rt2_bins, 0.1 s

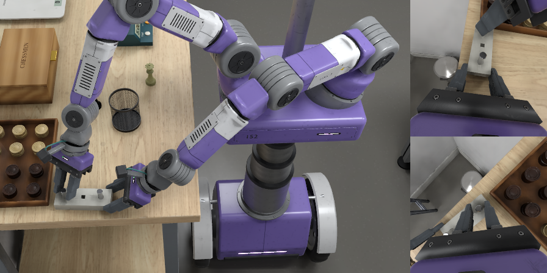R 290 -603 49, 40 -27 -88, -57 -82 0, 28. L 301 -490 21, -5 -74 -67, -100 7 0, 49. Camera 1017 -335 1251, -59 6 -81, 6 100 3

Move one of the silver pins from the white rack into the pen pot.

0 128 128 128 128 128 128 255 128 128 128 128 128 128 148
